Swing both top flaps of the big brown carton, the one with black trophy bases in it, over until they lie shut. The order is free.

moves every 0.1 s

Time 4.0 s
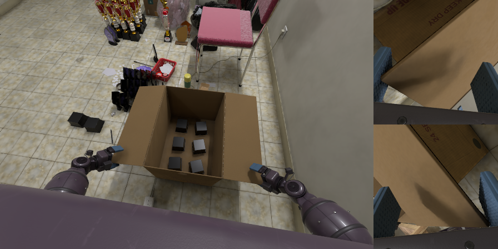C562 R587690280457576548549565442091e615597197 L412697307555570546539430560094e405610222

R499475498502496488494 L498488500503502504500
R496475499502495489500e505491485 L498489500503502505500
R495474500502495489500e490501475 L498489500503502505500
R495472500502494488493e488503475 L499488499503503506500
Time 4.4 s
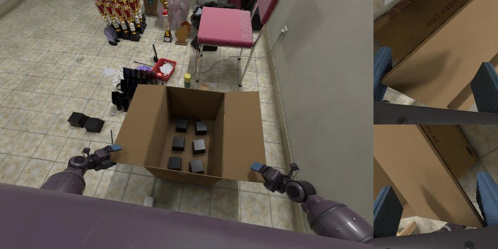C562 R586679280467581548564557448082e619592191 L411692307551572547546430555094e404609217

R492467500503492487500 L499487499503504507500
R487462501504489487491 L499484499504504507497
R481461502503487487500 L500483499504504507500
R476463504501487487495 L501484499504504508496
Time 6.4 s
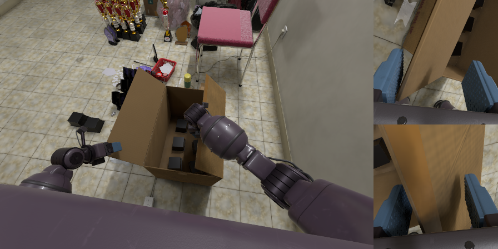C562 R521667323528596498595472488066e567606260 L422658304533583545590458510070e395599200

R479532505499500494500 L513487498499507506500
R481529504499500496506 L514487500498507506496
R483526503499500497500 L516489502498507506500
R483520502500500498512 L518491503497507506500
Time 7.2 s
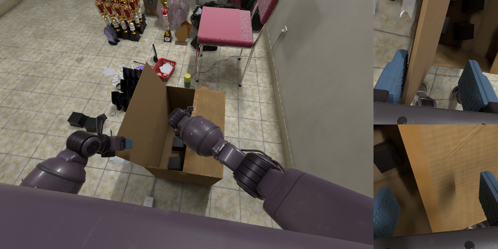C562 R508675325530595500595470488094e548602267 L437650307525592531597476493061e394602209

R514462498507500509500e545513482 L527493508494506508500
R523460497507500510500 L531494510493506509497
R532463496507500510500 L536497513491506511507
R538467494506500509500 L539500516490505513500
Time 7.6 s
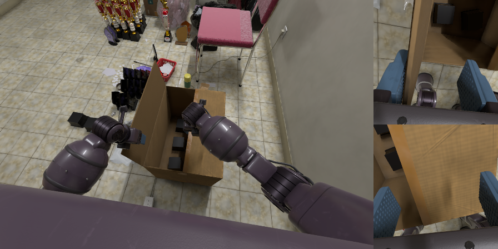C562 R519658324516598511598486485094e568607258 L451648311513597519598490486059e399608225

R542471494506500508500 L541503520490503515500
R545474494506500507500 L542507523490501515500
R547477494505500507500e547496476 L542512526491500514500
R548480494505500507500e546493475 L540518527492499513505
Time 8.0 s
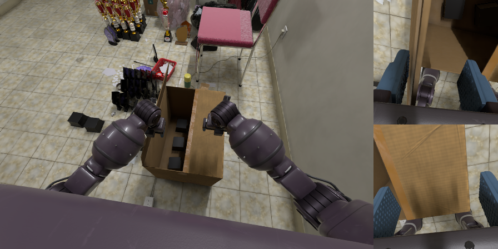C562 R538647322505598519599498484094e587608248 L469652322491599505598510485063e416613249

R549483493505500507500e544492473 L538524523494497512500
R549485493505500507500 L537529516496496511500
R548487494505500506500 L534533509498497510500
R545489494505500505500 L530534504500497509500
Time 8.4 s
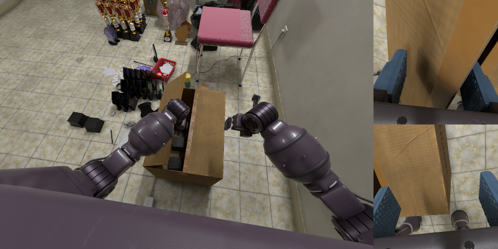C562 R556641319496597526598508485094e605603235 L483663328475597499596524488063e436612264

R541493494504500505500 L525534499502498507500
R535495495503500505500 L522532498502499505509
R521497497 L519529498502499504500
L518525498502499502521
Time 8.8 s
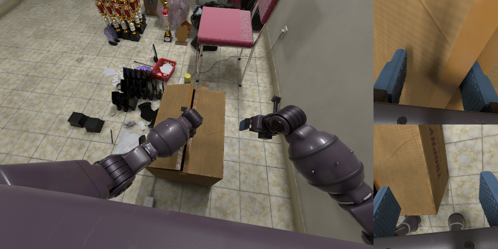C562 R571639317490595530598515485094e615599227 L494678327466594501594534491063e449611268

L519516497
L519507497501500500500
L513502498
hold
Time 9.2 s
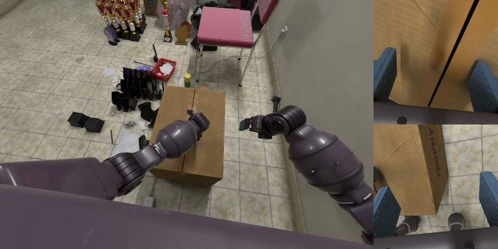C562 R570639317490595530598515485094e615599227 L501681326465594502593535492085e456609269

R500500500
hold
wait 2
L500483501502501496510
L500466502504502491500
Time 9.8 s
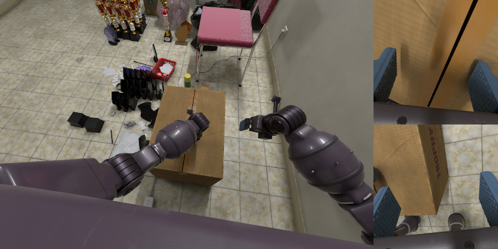C562 R570639317490595530598515485094e614599227 L501678326468595503594532492085e454610268

L494458502505502488500
L487458503506502488500
L478460505506502487500
L472463506506502487500
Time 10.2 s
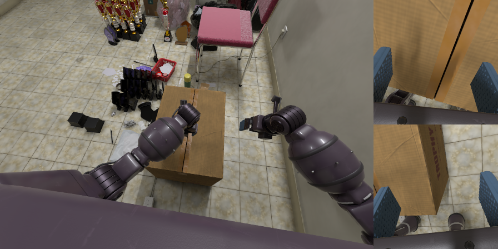C562 R571639317490595530598515485094e615599227 L496660328487598512598515491094e440614260

L466469507506502488500e459501486
L463473507506502488500
L460477508506502488500
L459481508505502488500
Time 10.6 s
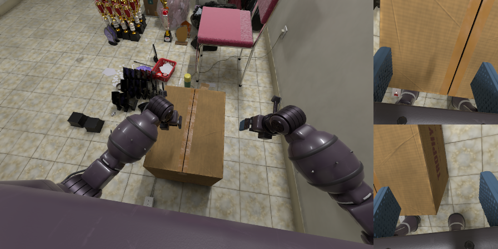C562 R571639317490595530598515485094e615599227 L480648331505598521599497488094e423614254

L461486507505502490500
L467490506504502492500
L481494504503501495500
L493498502
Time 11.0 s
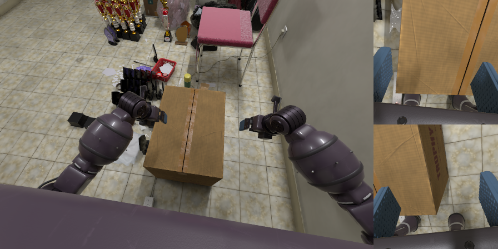C562 R571639317490595530598515485094e615599227 L467644334518595526598485485094e412612248

hold
hold
hold
hold
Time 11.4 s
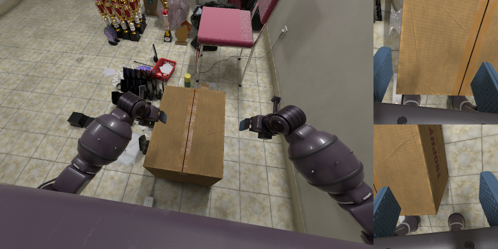C562 R570639317490595530598515485094e615599227 L466644334518595526598485485094e412612248

hold
hold
hold
hold
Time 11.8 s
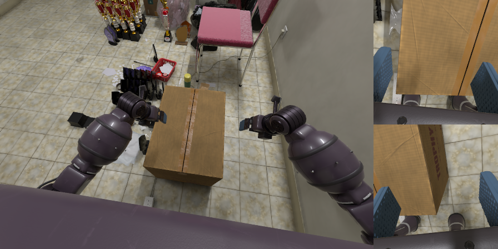C562 R570639317490595530598515485094e614599227 L466644334518595526598485485094e412612248

done
